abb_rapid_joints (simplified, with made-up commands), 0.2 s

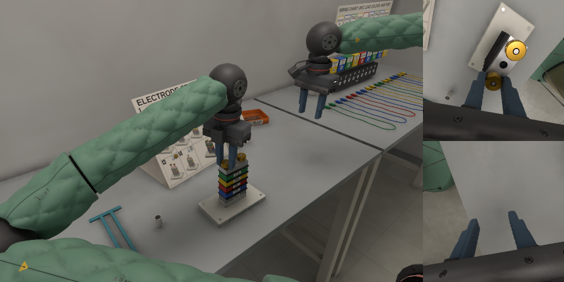R joints 126 29 -102 110 -59 86 -36, 631 8 221, 0 0 -100, 93 38 0, 46. L joints 105 68 -79 131 111 -105 -163, 529 308 163, 0 0 -100, -76 -65 0, 25. Torso joints 477. Camera -14 489 561, 83 -22 -51, -26 -96 -2
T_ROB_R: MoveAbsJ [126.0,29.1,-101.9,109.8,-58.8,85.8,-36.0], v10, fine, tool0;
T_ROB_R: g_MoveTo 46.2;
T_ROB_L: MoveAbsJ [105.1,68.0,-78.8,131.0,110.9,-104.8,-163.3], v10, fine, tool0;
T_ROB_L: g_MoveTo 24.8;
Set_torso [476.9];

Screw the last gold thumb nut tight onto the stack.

T_ROB_L: MoveAbsJ [105.1,67.9,-78.8,131.0,111.0,-104.8,-163.3], v10, fine, tool0;
T_ROB_L: g_MoveTo 39.8;
